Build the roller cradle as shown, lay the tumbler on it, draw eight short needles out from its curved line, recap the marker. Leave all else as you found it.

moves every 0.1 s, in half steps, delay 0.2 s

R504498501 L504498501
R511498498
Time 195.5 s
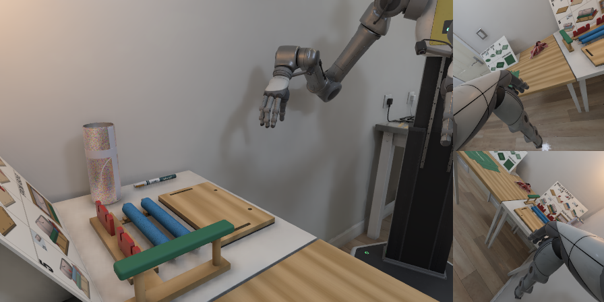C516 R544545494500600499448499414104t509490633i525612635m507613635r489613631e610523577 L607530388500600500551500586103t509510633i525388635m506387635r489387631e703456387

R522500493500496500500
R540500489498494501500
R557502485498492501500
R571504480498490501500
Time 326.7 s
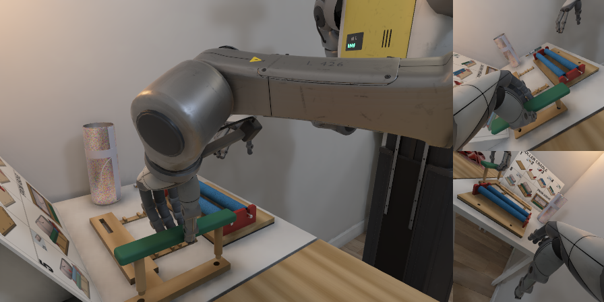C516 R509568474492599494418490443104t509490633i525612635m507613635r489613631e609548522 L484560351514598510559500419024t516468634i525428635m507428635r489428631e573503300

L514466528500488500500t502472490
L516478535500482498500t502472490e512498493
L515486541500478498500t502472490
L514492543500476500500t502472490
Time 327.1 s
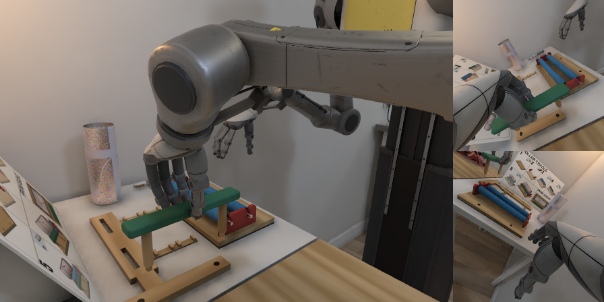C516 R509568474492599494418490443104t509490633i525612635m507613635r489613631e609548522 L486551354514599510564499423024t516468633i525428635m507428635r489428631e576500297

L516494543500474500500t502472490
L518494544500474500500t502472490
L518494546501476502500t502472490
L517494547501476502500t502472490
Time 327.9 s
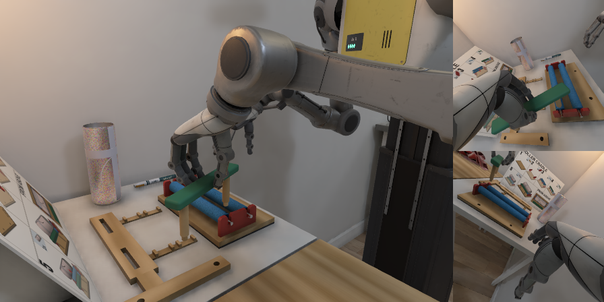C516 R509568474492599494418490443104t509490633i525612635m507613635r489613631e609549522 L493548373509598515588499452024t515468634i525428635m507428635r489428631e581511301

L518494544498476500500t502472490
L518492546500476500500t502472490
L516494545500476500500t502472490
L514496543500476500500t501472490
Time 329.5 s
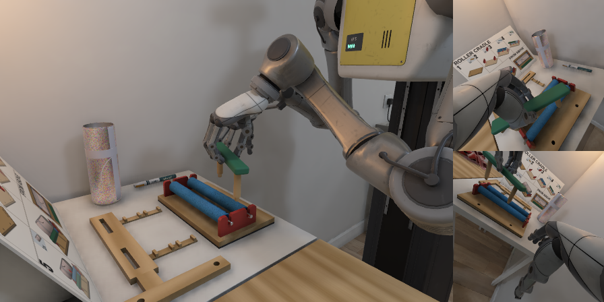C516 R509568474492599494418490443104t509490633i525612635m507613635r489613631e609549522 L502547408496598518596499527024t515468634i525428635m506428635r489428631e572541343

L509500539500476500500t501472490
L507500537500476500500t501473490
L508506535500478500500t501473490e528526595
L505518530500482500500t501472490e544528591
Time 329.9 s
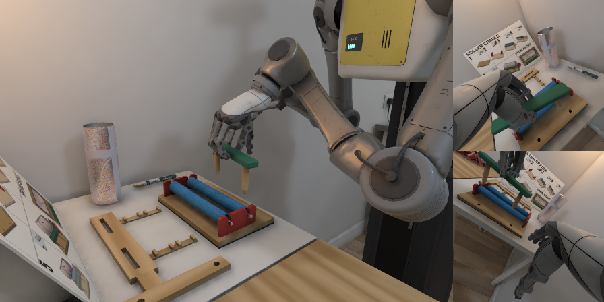C516 R509568474492599494418490443104t509490633i525612635m507613635r489613631e609549522 L503547417493598516589499545024t515468634i525428635m506428635r489428631e570545357

L504528524498486500500t501472490m500507497
L502540515498492501500t501472490
L501546506500496502500t501473490
L501538502t501473490
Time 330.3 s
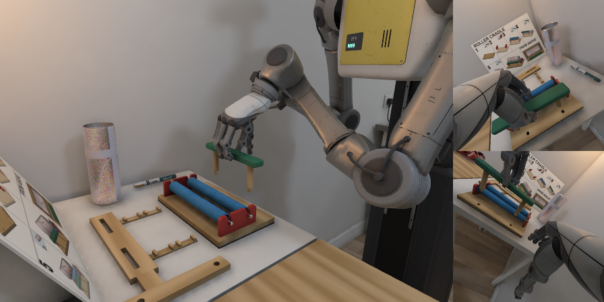C516 R509568475492599494418490443104t509490633i525612635m507613635r489613631e609548522 L504551423491599515582499558024t515468634i525428635m506428635r489428631e575549373

L500526502t501473490
L502512500t501472490
L502502499t501472490
L502498499t501473490
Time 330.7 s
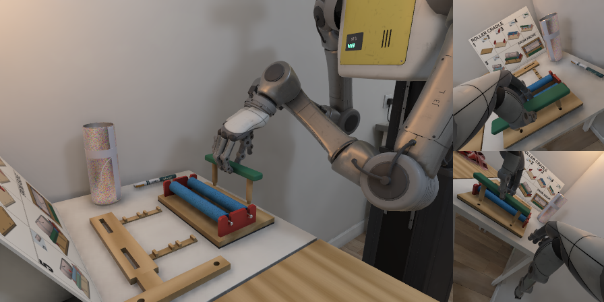C516 R509568474492599494418490443104t509490633i525612635m507613635r489613631e609548521 L503560425490598514581500559024t515469634i525428635m506428634r489428631e579551373

Lt500473490
Lt500473490
L502500499t500473490
L502502499502500499500t500473490
L502504499t500473490
L504502499502500500500t500473490
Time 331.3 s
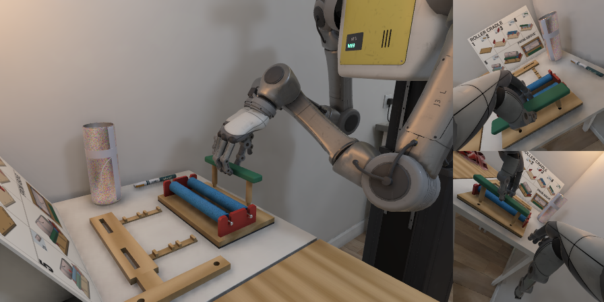C516 R509568475492599494418490443104t509490633i525612635m507613635r489613631e609548522 L503560425490598514581500559024t515469634i525428635m506428634r489428631e579551373

L505502497502500500500t500473490
L505502497t500473490
L502500499t500473490
Lt500473490
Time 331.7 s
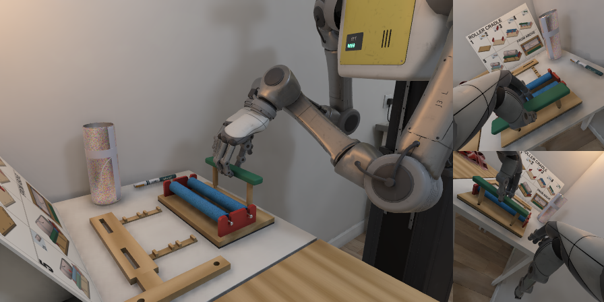C516 R509568475492599494418490443104t509490633i525612635m507613635r489613631e609548522 L504561425491598516581498559024t515469634i525428635m506428634r489428631e580551372

Lt500473490
Lt500473490
Lt500473490
L502500499t500473490
L504502499t500473490
L505502497t500473490
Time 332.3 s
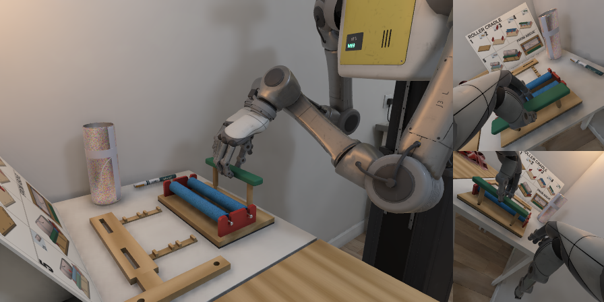C516 R509568475492599494418490443104t509490633i525612635m507613635r489613631e609548522 L504562425491598516581498559024t515469634i525428635m506428634r489428631e581551372

L502502499t500473490
L502502499t500473490
L502502499t500473490
L502502499t500473490
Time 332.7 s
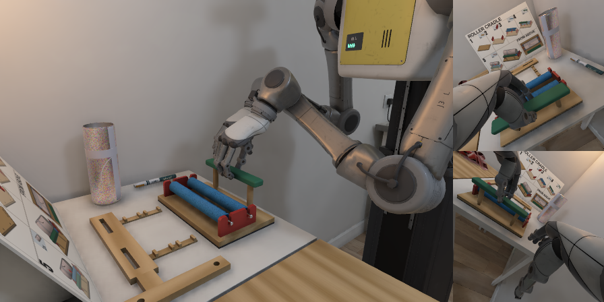C516 R509568475492599494418490443104t509490633i525612635m507613635r489613631e609548521 L504563425491598516581498559024t515469634i525428635m506428634r489428631e581551372

Lt500473490
L502504499t500473490
Lt500473490
L502506499t500473490
Lt500473490
L502508499t500473490
L502510499t500473490m500507498
L502498499500500500500t500473490
Lt499473490
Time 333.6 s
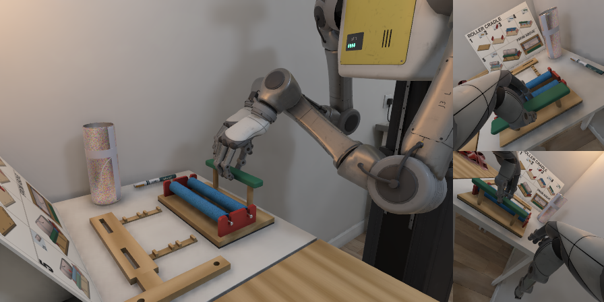C516 R509568475492599494418490443104t509490633i525612635m507613635r489613631e609548521 L504563425490598516581498559024t515468633i525428635m506428634r489428631e582551372

Lt499473490
Lt499473490
Lt499473490
Lt499473490
Lt499473490
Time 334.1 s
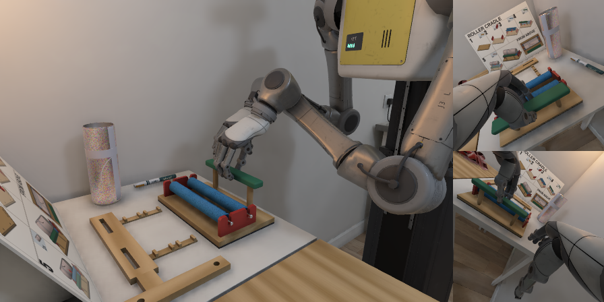C516 R509568474492599494418490443104t509490633i525612635m507613635r489613631e609548522 L504563425490598516581498559024t515469634i525428635m506428635r489428631e582552372

L502500500t499473490
L502504500t499473490
L502506499t499473490
Lt499473490
L502504500500500498500t499473490
Lt499473490
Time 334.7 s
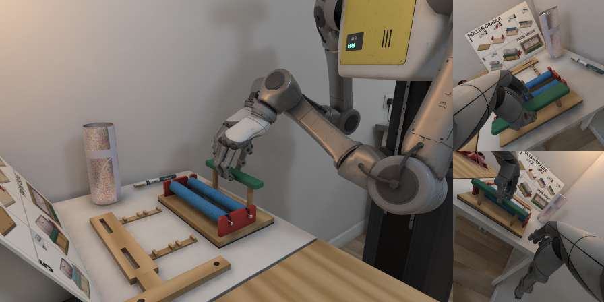C516 R509568474492599494418490443104t509490633i525612635m507613635r489613631e609548522 L504564424490598516580498559024t515469634i525428635m506428635r489428631e582552372

L502502500t499473490
L501500502t499473490
Lt499473490
L502498500t499473490
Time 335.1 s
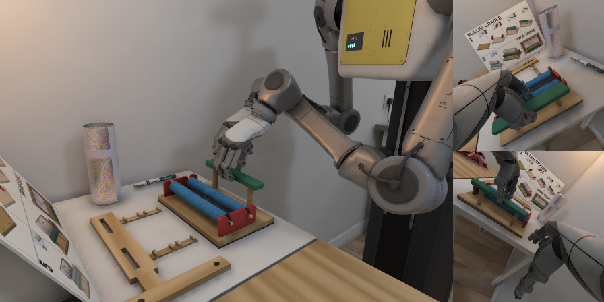C516 R509568474492599494418490443104t509490633i525612635m507613635r489613631e609548522 L504564424491598516580498560024t515469634i525428635m506428635r489428631e582552372

L502498499t499473490
L502500500t499473490m500507497
L502502500t499473490
L502504499t499473490
Lt499473490
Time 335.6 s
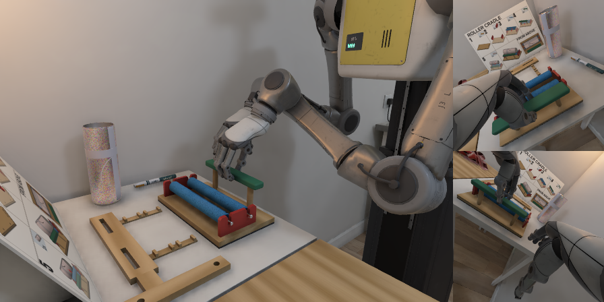C516 R509568474492599494418490443104t509490633i525612635m507613635r489613631e609548522 L504564424491598516580498559024t515469634i525428635m506428635r489428631e582552372

L502502499t499473490
L502506500t499473490
L504508499500500502500t499473490
L504510499t499473490
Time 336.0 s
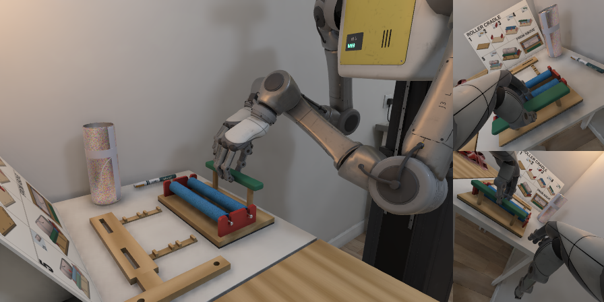C516 R509568475492599494418490443104t509490633i525612635m507613635r489613631e609548522 L504565424491598516580498559024t515469634i525428635m507428634r489428631e582552372

L502512499500498500500t499473490
Lt499473490
L502512499498500500500t499473490
L502514499t499473490
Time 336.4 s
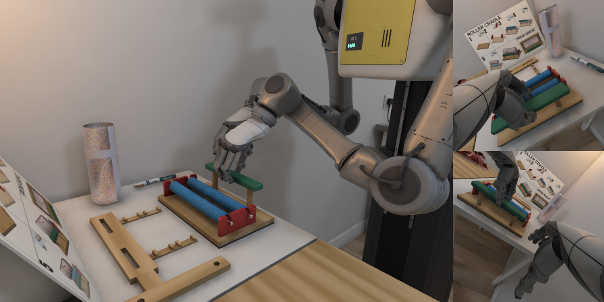C516 R509568475492599494418490443104t509490633i525612635m507613635r489613631e609548522 L504566425490598516580499560024t515468633i525428635m507428634r489428631e583552372

Lt499473490
L502512499499500498500t503472490i498517495
Lt503472490
Lt503472490
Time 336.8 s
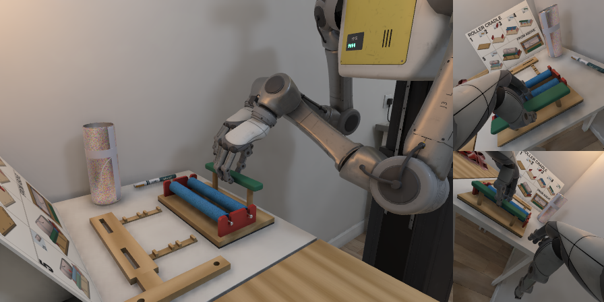C516 R509568475492599494418490443104t509490633i525612635m507613635r489613631e609548521 L504566425489598515580499560024t515469633i525428635m507428634r489428631e583552372

L500498498500500500500t503472490
Lt503472490
Lt503472490
L502500499t503471489m500507498r500504499
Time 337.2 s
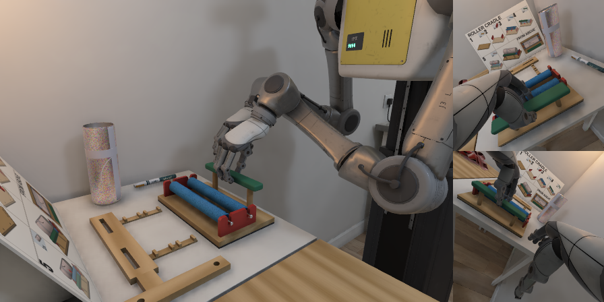C516 R509568475492599494418490443104t509490633i525612635m507613635r489613631e609548521 L504565425490598515580499560024t515469633i525428635m507428634r489428631e582552373

Lt503472489
Lt503472490
Lt503472490
Lt503472490
Lt503472490
Lt503472490
Lt503472490
Lt503472490
Lt503472490
Lt503472490
Lt501484496i499510498m500504499r500502499
Lt500498500i500501500m500501500r500501500
Lt500501500i500499500m500499500r500499500
hold
Li500499500m500499500r500499500
Lt500500499i500499500m500499500r500498500
Lt499504500i500496500m500495500r500495500
Lt499509500i500492500m500492500r500492500
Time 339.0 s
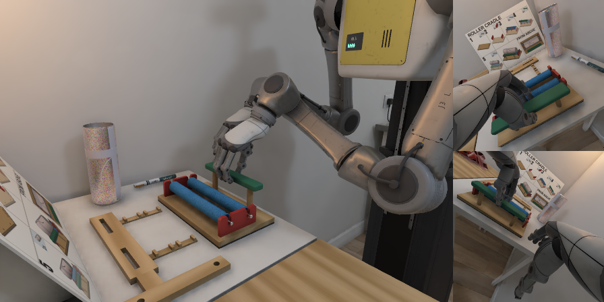C516 R509568475492599494418490443104t509490633i525612635m507613635r489613631e609548522 L504565425490598515580499560028t515471634i525426635m507427635r489427631e583552373

Li500494500
Lm500497501
Lt500501501m500500501
hold
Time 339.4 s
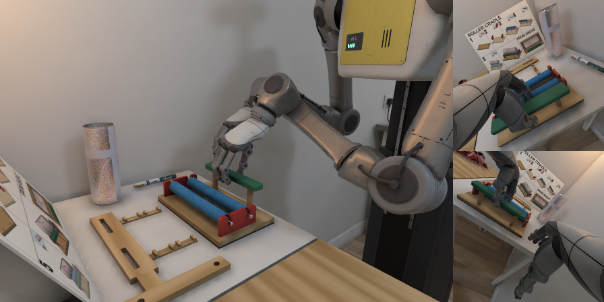C516 R509568475492599494418490443104t509490633i525612635m507613635r489613631e609548522 L504566425490598514580499560042t514478634i525419636m507419635r489420631e583552373

Lt500499500
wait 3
L502488499500502502500
L500474498498504501500
L500462498495506503500
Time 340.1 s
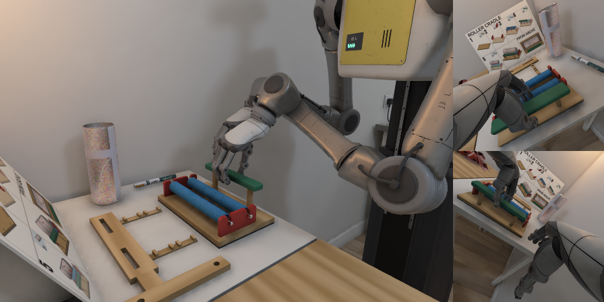C516 R509568475492599494418490443104t509490633i525612635m507613635r489613631e609548522 L504566425490598514580499560043t514479634i525419636m507419636r489419631e583552373

L498456500495510505500t500502500i500499500m500498500r500498500
L492460498490514508500t499505500i500495500m500495500r500495500
L486468497485518509500t499508500i500492500m500492500r500492500e465486473
L483476496485522511500t498510500i500490500m500490500r500490500
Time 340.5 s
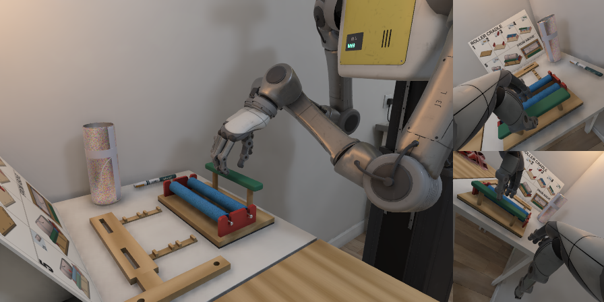C516 R509568475492599494418490443104t509490633i525612635m507613635r489613631e609548522 L503558425488599512583503556044t514479634i525419636m507419636r489418631e579551373

L481482493485524511500t498511500i500489500m500489500r500489500
L481484493483524512500t498511500i500489500m500489500r500489500
L481482493483524512500t498511500i500489500m500489500r500489500
L483484494485524511500t498511500i500490500m499490500r500490500
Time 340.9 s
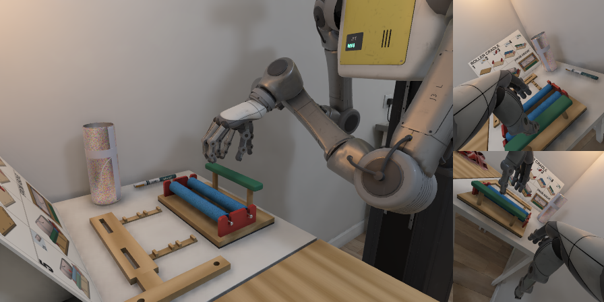C516 R509568474492599494418490443104t509490633i525612635m507613635r489613631e609548521 L499553424482598503590515541066t512490634i525407636m507407636r489407631e573548366

L483484494485524511500t498511499i499492500m499490499r500490500
L481484495485526513500t499509499i499494500m500491499r500491500e472476456
L479482493485526513500i500494499
L479484493483524512500m500497500
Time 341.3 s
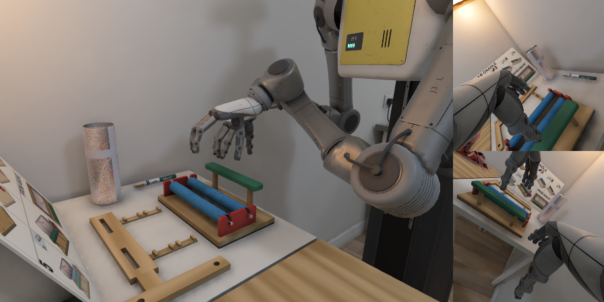C516 R509568474492599494418490443104t509490633i525612635m507613635r489613631e609548522 L494549422473596494594528521095t510505634i525393636m506394636r489393632e567544358

L479486495483524512500
L478488497485524513500
L478492499485524511500
L478494499485524511500e479468460
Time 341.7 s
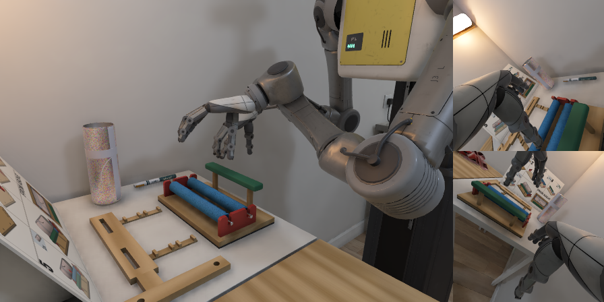C516 R509568474492599494418490443104t509490633i525612635m507613635r489613631e609549522 L488546421463592487593538499103t509510633i525388635m506388635r489387632e561538350

L480496499485526513500
L478498499485526513500
L478498499485524513500
L480496499485524513500
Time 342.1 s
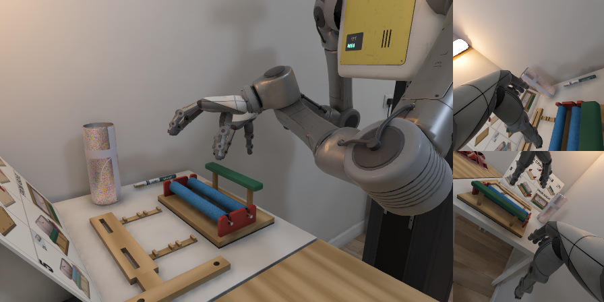C516 R509568474492599494418490443104t509490633i525612635m507613635r489613631e609548522 L483545421452586484587544477103t509510633i525388635m506387635r489387632e557532342

L480498497483524510500
L478500497483524510500
L476498496485524513500e481462469
L476496496485526513500
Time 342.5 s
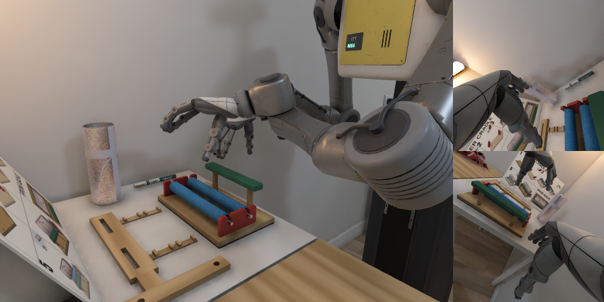C516 R509568474492599494418490443104t509490633i525612635m507613635r489613631e609548522 L477544421441579483576547456103t509510633i525388635m506387635r489387632e554525335

L478496499485526511500
L478496499485524511500
L478498497483524510500
L476500496483524510500
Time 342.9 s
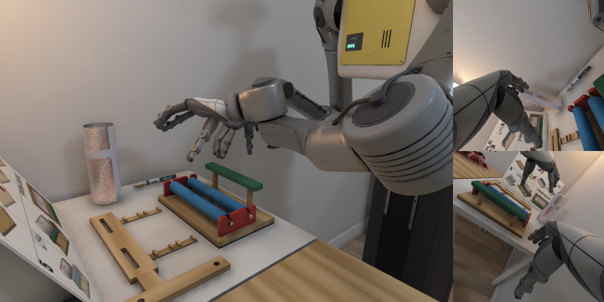C516 R509568474492599494418490443104t509490633i525612635m507613635r489613631e609548522 L471544421432571486562546437103t509510633i525387635m506387635r489387632e550518329

L474502498485526513500
L473506500485526513500
L475510502485524511500
L475512502485524511500e488482497
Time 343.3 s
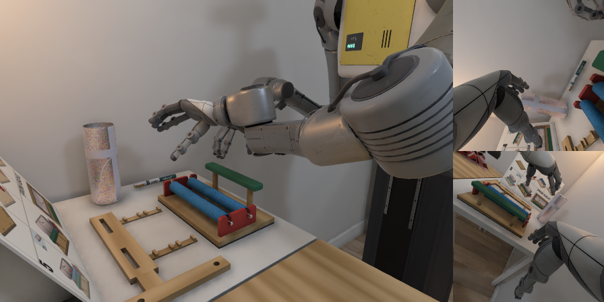C516 R509568474492599494418490443104t509490633i525612635m507613635r489613631e609548522 L465544421423563490545542421103t509510633i525387635m506387635r489387632e547511325

L475512500483524512500
L475512500483524512500
L475514502483526510500
L475514502485526511500
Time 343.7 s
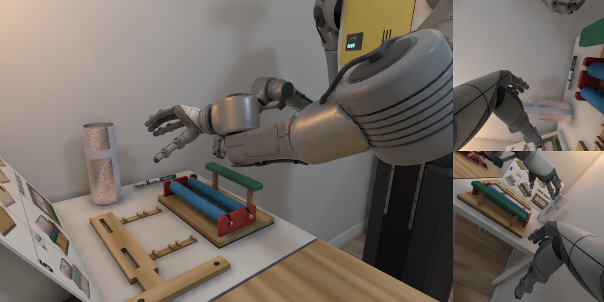C516 R509568474492599494418490443104t509490633i525612635m507613635r489613631e609548522 L459546421417555497526534409103t509510633i525387635m506387635r489387632e545508324

L473512502485524511500
L475512502483524510500
L473510502483524512500
L473514500483524512500
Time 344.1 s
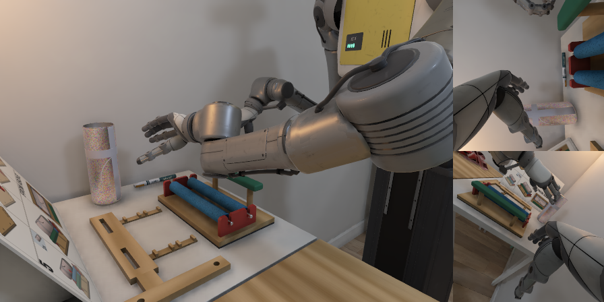C516 R509568474492599494418490443104t509490633i525612635m507613635r489613631e609548522 L453549422412548507505523403103t509510633i525387635m506387635r489387632e546511326

L474514498483524510500
L477512501485522509500
L481508503487520509500
L485506502490514508500
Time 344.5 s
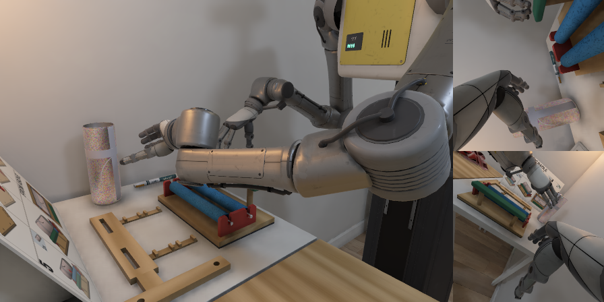C516 R509568474492599494418490443104t509490633i525612635m507613635r489613631e609548522 L446552423411542517485509402103t509510633i525387635m506387635r489387632e551524336

L490504500493508504500
L496500499497504503500
hold
L502498499500500500500
